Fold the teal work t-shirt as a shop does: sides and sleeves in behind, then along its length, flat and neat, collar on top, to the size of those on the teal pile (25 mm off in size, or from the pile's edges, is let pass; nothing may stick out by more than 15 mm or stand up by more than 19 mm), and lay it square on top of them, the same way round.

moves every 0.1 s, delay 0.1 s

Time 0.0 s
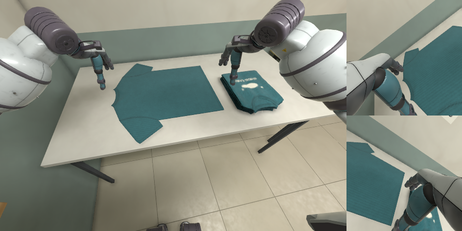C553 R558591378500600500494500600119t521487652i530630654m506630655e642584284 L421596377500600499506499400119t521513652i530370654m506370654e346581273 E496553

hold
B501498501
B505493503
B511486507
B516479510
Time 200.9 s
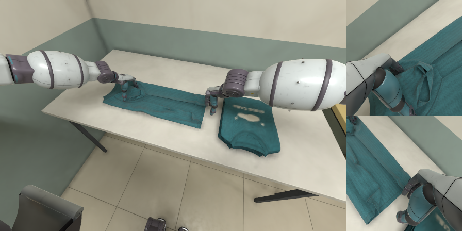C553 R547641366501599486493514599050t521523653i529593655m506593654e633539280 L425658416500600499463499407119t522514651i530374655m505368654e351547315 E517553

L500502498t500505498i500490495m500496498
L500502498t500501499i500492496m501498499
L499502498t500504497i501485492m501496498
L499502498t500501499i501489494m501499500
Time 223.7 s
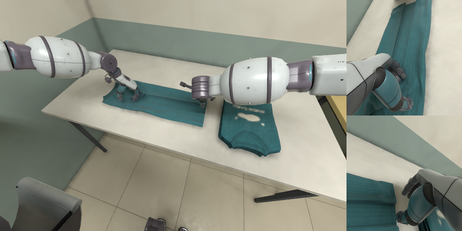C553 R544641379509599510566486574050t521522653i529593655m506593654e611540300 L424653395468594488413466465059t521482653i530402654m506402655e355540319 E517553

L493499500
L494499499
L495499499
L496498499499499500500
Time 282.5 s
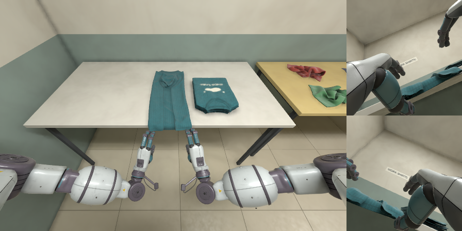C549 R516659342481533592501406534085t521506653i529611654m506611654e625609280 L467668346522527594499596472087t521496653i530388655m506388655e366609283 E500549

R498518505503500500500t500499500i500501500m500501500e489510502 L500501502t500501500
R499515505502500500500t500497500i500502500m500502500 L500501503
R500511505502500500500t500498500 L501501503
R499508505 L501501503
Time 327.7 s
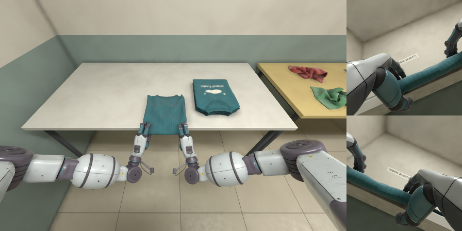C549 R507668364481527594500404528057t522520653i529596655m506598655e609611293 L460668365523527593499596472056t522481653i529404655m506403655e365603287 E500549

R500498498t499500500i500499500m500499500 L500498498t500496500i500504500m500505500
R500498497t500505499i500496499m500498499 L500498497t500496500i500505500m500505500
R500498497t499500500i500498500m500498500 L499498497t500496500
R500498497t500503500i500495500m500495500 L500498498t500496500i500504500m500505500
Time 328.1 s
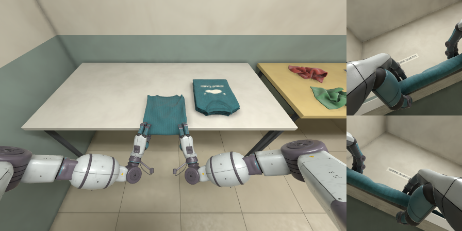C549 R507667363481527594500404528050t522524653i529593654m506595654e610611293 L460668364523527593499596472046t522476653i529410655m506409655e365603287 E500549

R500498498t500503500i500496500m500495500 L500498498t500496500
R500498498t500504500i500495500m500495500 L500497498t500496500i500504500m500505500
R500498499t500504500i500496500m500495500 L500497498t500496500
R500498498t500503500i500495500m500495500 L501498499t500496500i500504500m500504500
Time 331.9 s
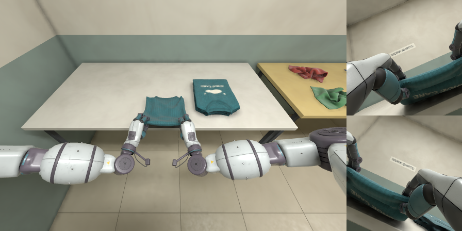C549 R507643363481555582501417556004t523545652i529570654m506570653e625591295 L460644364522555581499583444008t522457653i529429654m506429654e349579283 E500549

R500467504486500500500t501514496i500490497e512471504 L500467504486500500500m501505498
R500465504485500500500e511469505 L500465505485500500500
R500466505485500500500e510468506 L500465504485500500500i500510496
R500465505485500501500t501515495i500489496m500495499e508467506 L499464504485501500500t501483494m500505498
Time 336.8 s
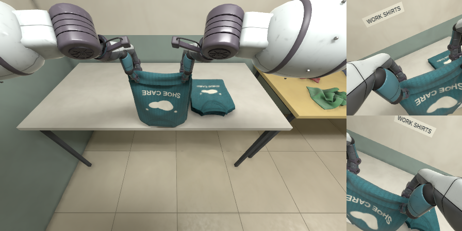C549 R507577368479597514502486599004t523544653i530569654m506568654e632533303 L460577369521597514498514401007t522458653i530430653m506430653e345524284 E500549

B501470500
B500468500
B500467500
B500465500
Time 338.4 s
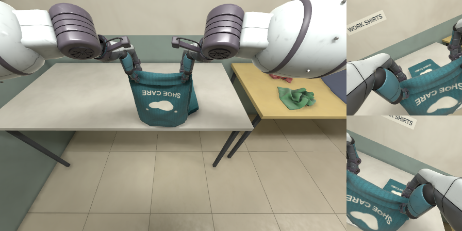C549 R507577368479597514502486599004t523544653i530569654m506568654e632533303 L460577369521597514498514401007t522458653i530430653m506430653e345524284 E500549

B500476500
B500479500
B500482500
B501485501
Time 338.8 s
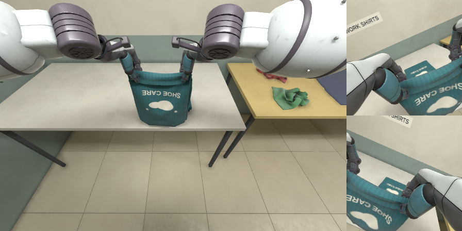C549 R507577368479597514502486599004t523544653i530569654m506568654e631533303 L460577369521597514498514401007t522458653i530430653m506430653e344524284 E500549

B501489500
B500492500
hold
hold
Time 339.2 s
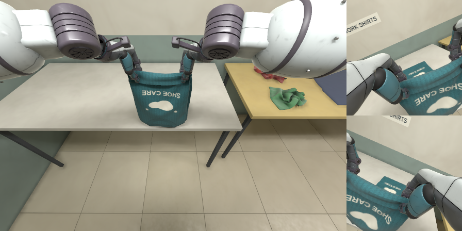C549 R507577368479597514502486599004t523544653i530569654m506568654e630533303 L460577369521597513498514401007t522458653i530430653m506430653e343524284 E500549

hold
hold
Rt501517494
hold
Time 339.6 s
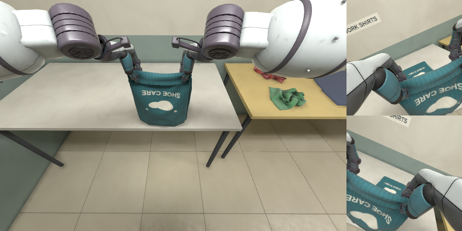C549 R507577368479597514502486599004t523544653i530569654m506568654e631533303 L460577369521597514498514401007t522458653i530430653m506430653e344524284 E500549

hold
hold
hold
hold
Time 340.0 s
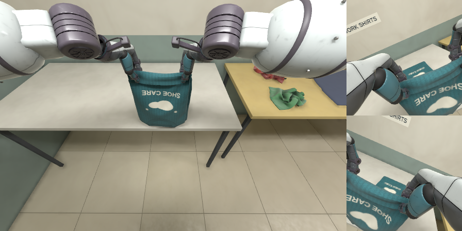C549 R507577368479597514502486599004t522544653i530569654m506568654e631533303 L460577369521597514498514401007t522458653i530430653m506430653e344524284 E500549

hold
hold
R501504501 L500504501
R501507501499500500500 L500508501499501500500
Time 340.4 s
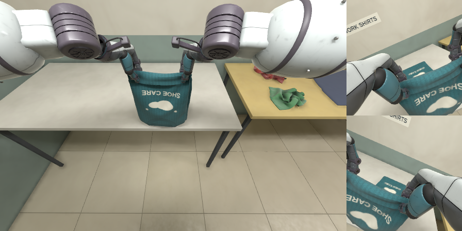C549 R507577368479597514502486599004t522544653i530569654m506568654e631533303 L460578370521597514498514401007t522458653i530430653m506430653e344524284 E500549

R501510503498501500500 L500512503497501500500
R501511505497500500500 L499513504497500500500
R501513506497500500500 L500514506497500500500
R501512507497500500500 L500513507497500500500
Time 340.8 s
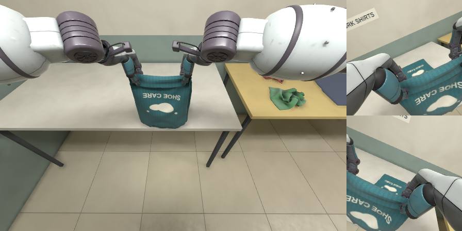C549 R508582370479597510502490599004t523544653i530569654m506568654e630536303 L460583371521597509498510401007t522458653i530430653m506430653e345526286 E500549

R501511509497500500500 L500512509497500500500
R501511510497500500500 L500512510497500500500
R502510511497500500500e497501503 L500511512497500500500e507499507
R502509512497500500500e496500503 L500509513497500500500
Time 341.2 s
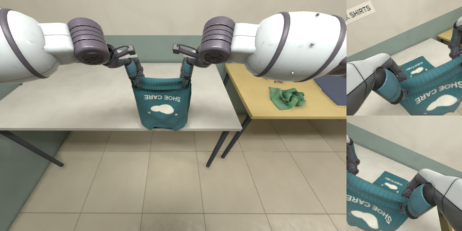C549 R508587374480598505502495600004t523544653i530569654m506568654e629537305 L460589375521598505498505400007t522458653i530430653m506430653e347527289 E500549

R501507512497500500500e497501503 L500506512497500500500
R501506510497500500500 L500506510497500500500
R501502506
hold
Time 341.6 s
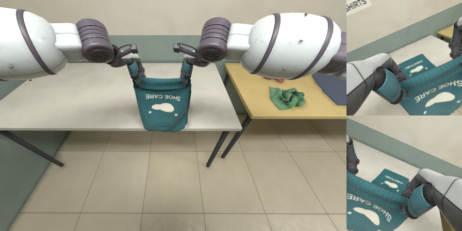C549 R509590378480598502502499600004t523544653i530569654m506568654e628538306 L460591379521598501498501400007t522458653i530430653m506430653e349527292 E500549

L500499499
hold
hold
hold
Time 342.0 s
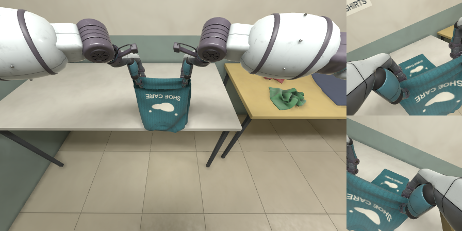C549 R509590378480598502502498600004t523544653i530569654m506568654e628538306 L460591379521598501498502400007t522458653i530430653m506430653e349527292 E500549

hold
hold
hold
hold
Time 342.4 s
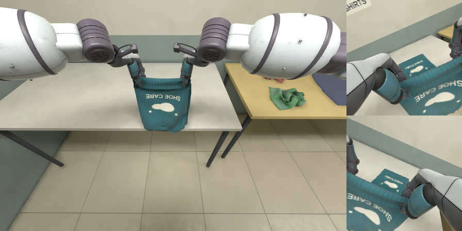C549 R509590378480598502502498600004t523544653i530569654m506568654e628538306 L460591379521598501498502400007t522458653i530430653m506430653e349527292 E500549

hold
hold
hold
hold
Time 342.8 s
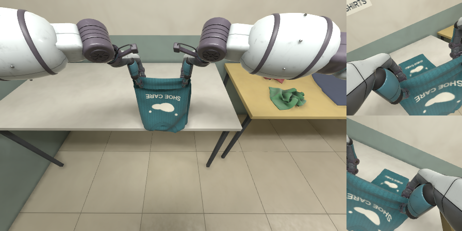C549 R509590378480598502502498600004t523544653i530569654m506568654e628538306 L460591379521598501498502400007t522458653i530430653m506430653e349527292 E500549

hold
hold
hold
hold
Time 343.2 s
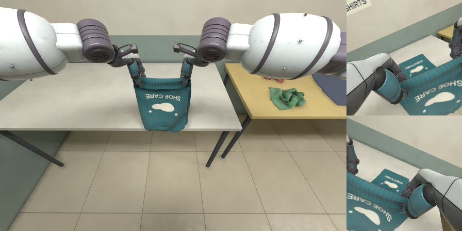C549 R509590378480598502502498600004t523544653i530569654m506568654e628538306 L460591379521598501498502400007t522458653i530430653m506430653e349527292 E500549

hold
hold
R500500500
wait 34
B502500500
B511500500
B527500500
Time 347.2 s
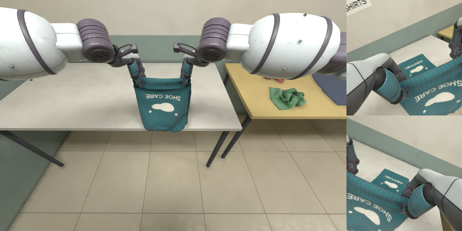C549 R509589378480598502502498600004t523544653i530569654m506568654e628538308 L460591379521598501498502400007t522458653i530430653m506430653e349527294 E500549

B542500500
B551499500
B553499500
B549500500
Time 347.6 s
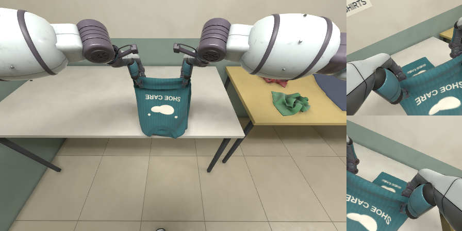C549 R509590378480598502502498600004t523544653i530569654m506568654e628538309 L460591379521598501498502400007t522458653i530430653m506430653e349527295 E500549

B539500500
B524500501
hold
hold
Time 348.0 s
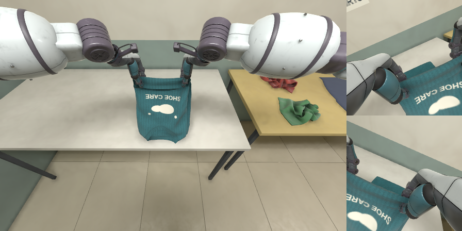C549 R509590378479598501502499600004t523544653i530569654m506568654e628538304 L460592379521598501498501400007t522458653i530430653m506430653e349527290 E500549

hold
hold
hold
hold
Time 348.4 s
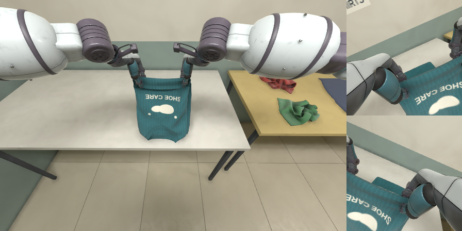C549 R509589378480598502502498600004t523544653i530569654m506568654e628538307 L460591380521598502498502400007t522458653i530430653m506430653e349527293 E500549

hold
hold
hold
hold
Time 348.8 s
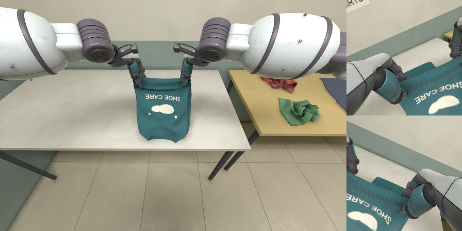C549 R509590378480598502502498600004t523544653i530569654m506568654e628538306 L460591379521598501498502400007t522458653i530430653m506430653e349527292 E500549

hold
hold
hold
hold
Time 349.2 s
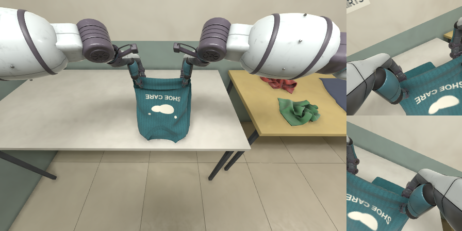C549 R509590378480598502502498600004t523544653i530569654m506568654e628538306 L460591379521598501498502400007t522458653i530430653m506430653e349527292 E500549

R500502503499500500500 L500502503499500500500
R501505508498500500500 L501506507498500500500
R501508511496500500500 L501509510496500500500
R501509513496500501500 L500510512496500500500
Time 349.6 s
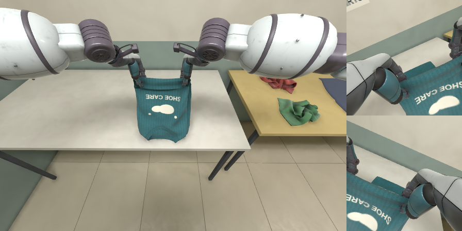C549 R509591380480598500502501600004t523544653i530569654m506568654e626539308 L460593381521598499498500400007t522458653i530430653m506430653e351528295 E500549

R501510514496500501500 L501510513496500500500
R502511514495500500500 L501511513495500500500
R502511514495500500500 L501512514495500500500
R501513516495500500500 L501514515494500500500
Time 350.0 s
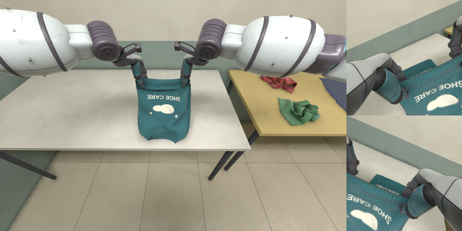C549 R509596386479597493502508600004t523544653i530569654m506568654e624541310 L461598387521598492498492400007t522458653i530430653m506430653e355529299 E500549

R501514517494500500500e490502508 L501515516494500500500e513501514
R501515518494500500500e489502508 L500516517494500500500e513501514
R501515518494500500500e489505508 L501516517494500500500
R501517518493501500500e487507509 L501517517493500500500
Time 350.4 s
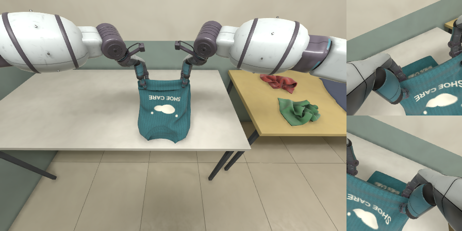C549 R510602393479596484502517598004t523544653i530569654m506568654e619543313 L461604393520596483498483402007t522458653i530430653m506430653e361530305 E500549

R501518518493501500500e485508510 L500518518493500500500
R500519519493500500500e484508510 L500519518493500500500
R500520519492500500500e482509511 L500519518492500500500
R500521518492500500500e481510511 L500520517492500500500
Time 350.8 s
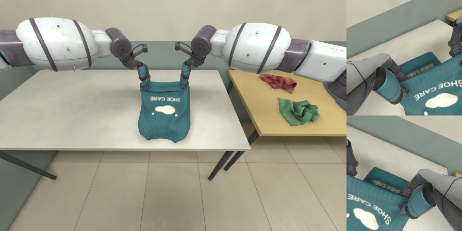C549 R510610401479594472502529596004t523544653i530568654m506568654e611547318 L462613400520594472497471404007t522458653i530430653m506430653e368534312 E500549

R500521518492500501500e481510511 L500521517492500501500
R501520518493500500500 L499520517492500501500
R501521517493500500500 L500520516492500500500
R500520517493500500500 L500519516493500500500
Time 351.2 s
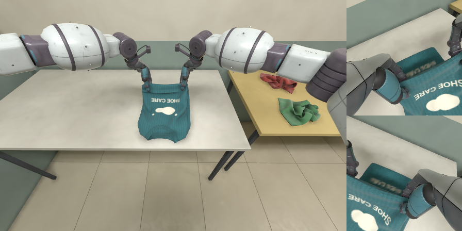C549 R510619408478589461502541591004t523544653i530568654m506568654e602551323 L461621407520589459497459409007t522458653i530430653m506430653e378539319 E500549

R500520516494500500500 L499520515494500500500
R500519515495500500500 L499519515495500500500
R500519514495501500500 L499518514495500501500e523510512
R499517514495501500500 L500517513495500501500e524509512
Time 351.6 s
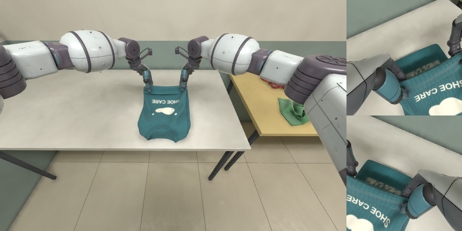C549 R510628414478585452502550587004t523544653i530568654m506568654e592557327 L461629413520585451497450413007t522458653i530430653m506430653e387546325 E500549

R500516513496500499500 L500515513496500500500
R500517512497500499500 L499516512496500500500
R499512512498500500500 L499512511
R499509511498500500500 L500509511498499501500
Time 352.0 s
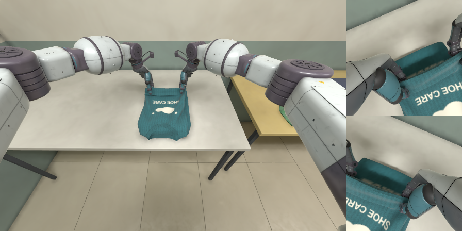C549 R510635420478581446502555583004t523544653i530568654m506568654e582561330 L461636419520581445497444417007t522458653i530430653m506430653e397551329 E500549

R500508510 L499508509
R500507509 L500506508499500500500
R499506508500500500500 L499504508
R499504507 L500504508
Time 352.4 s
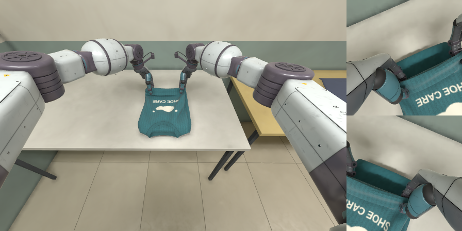C549 R510639424477580445502557582004t523544653i530568654m506568654e574563332 L461639423520580443498443418007t522458653i530430653m506430653e403554331 E500549

R500503506 L499504507
R500503506 L500503505
L500501503
hold
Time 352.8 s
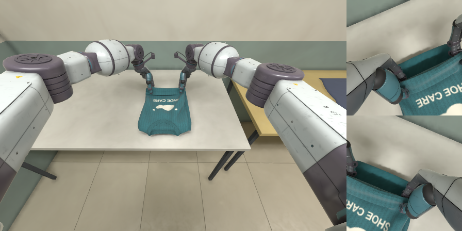C549 R509640427477580445502557582004t522544653i530568654m506568654e571564332 L461641425520580443498443418007t522458653i530430653m506430653e406556332 E500549

L499500500
hold
hold
hold
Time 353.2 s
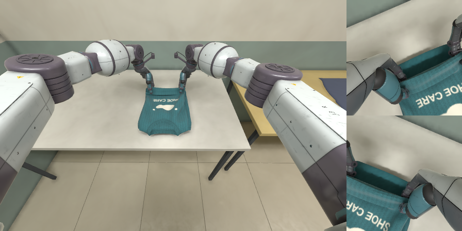C549 R509640427478580445502557582004t523544653i530568654m506568654e571563332 L461641426520580444498443418007t522458653i530430653m506430653e406556332 E500549

hold
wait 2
R500500503 L500500503
R500500506 L500500506
R500501508501500500500 L500501508501500500500
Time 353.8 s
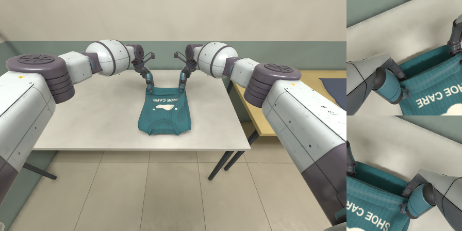C549 R509640428477580445502557582004t523544653i530568654m506568654e569564333 L461641427520580444498443418007t522458653i530430653m506430653e408556332 E500549

R500501510 L500501510
R500500510502500499500 L500501510502500500500
R500500510 L500500510502500500500
R501501511502500500500 L499500510502500500500
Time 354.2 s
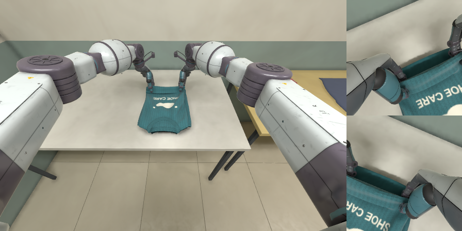C549 R510640432478582447502555583004t523544653i530568654m506568654e563563334 L461641431520582446498445417007t522458653i530430653m506430653e412557333 E500549

R499501510502500500500 L500501510
R500501509502500500500 L499502509501500501500
R500500507 L500501507
L500500504501500500500
